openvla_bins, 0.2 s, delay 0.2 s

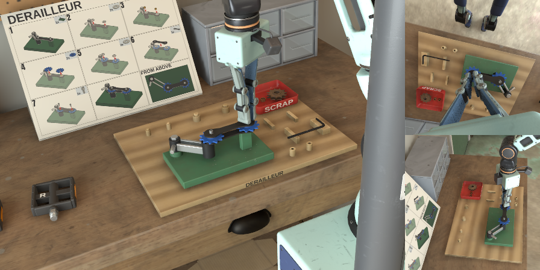R 88 -46 1106, 9 84 54, -62 47 -63, 6. Base. Camera 1555, -9 -84 -53

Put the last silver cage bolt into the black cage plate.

128 128 128 123 73 93 31 128 128 128
